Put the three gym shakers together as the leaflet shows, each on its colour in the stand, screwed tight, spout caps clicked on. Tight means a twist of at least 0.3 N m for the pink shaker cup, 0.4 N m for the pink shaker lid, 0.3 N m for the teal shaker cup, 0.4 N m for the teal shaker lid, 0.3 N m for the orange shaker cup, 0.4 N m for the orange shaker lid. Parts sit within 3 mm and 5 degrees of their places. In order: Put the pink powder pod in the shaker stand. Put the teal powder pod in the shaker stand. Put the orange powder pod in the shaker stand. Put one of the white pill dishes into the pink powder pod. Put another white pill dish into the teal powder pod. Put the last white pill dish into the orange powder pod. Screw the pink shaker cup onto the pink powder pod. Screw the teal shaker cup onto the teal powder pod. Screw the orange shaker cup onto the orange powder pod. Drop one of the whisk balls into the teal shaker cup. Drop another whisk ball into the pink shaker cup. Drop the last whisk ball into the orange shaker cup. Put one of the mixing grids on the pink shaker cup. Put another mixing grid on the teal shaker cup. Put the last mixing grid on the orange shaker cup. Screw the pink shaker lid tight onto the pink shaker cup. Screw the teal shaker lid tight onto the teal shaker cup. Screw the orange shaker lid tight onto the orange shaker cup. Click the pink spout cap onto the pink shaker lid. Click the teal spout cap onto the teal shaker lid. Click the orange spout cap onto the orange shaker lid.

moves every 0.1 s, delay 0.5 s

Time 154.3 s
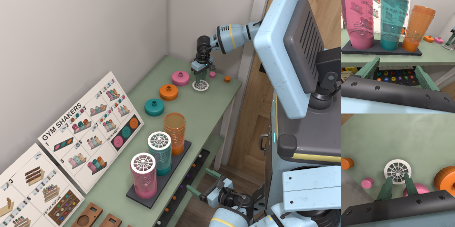C548 R541769554500600500426500433032e612685541 L528765406435531569572500569096e523722308

hold
hold
R500500500500500500468
hold
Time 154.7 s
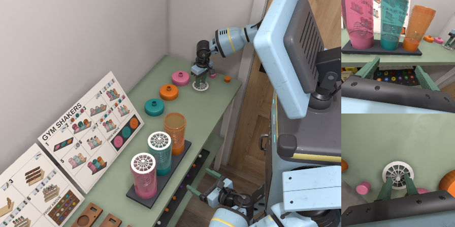C548 R541776553500600500426500433032e610687541 L528765406435531569572500569096e523722308

hold
hold
hold
hold
R499493499
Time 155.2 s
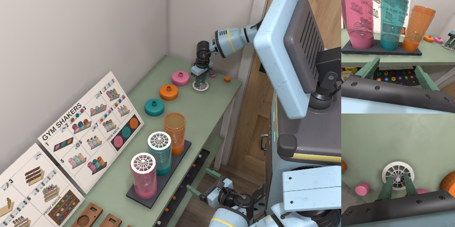C548 R541776554500600500426500433023e609687541 L528765406435531569572500569096e523722308

R498481497
R494468491
R487457482
R481453472
R476455464e486488500
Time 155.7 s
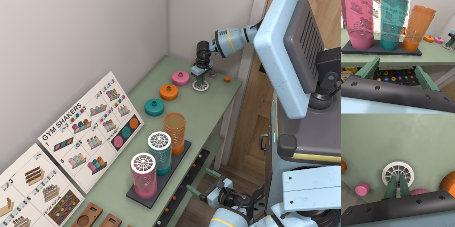C548 R541776554500600500426500433010e609687541 L528765406435531569572500569096e523722308

R472459458e478490498
R471462454e473491497
R473465451
R474471448
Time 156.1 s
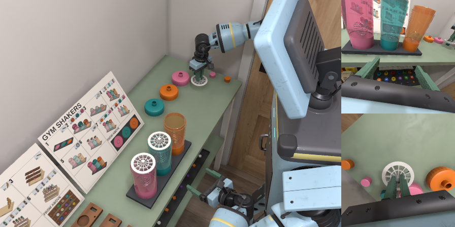C548 R537761548499600501426500433010e611684541 L528764406435531569572500569096e523722308

R474471446
R476474444
R478476443
R481477441e461486483
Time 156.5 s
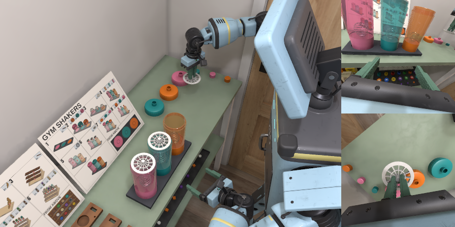C548 R526743530500600501426500433010e604680541 L528764406435531569572500569096e523721308

R483477441
R485478439
R488482439
R490485438
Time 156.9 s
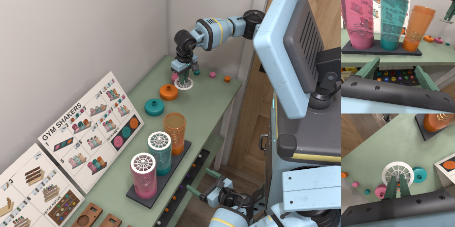C548 R514730503500600501426500433010e584676535 L528765406435531569572500569096e523722308

R492491440e465490470
R494500444e469493470
R496509458
R498516475
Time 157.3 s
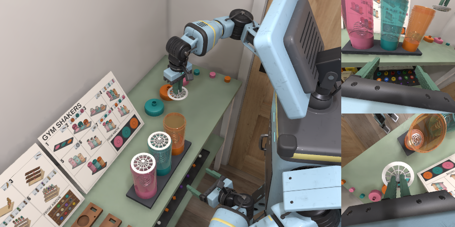C548 R509722480500600501426500433010e571671528 L528765406435531569572500569096e523722308

R500516490
R500508497
hold
hold
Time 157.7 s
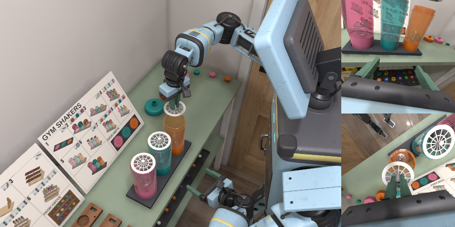C548 R506719455500600501426500433010e556667516 L528764406435531569572500569096e523722308

R500500500
hold
hold
R501503500
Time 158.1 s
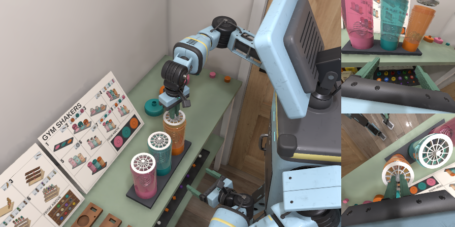C548 R505724451500600500426500433010e552669512 L528764406435531569572500569096e523722308

R501506500
R500509501
R500509501
R500509500
R500507499
R500504499
hold
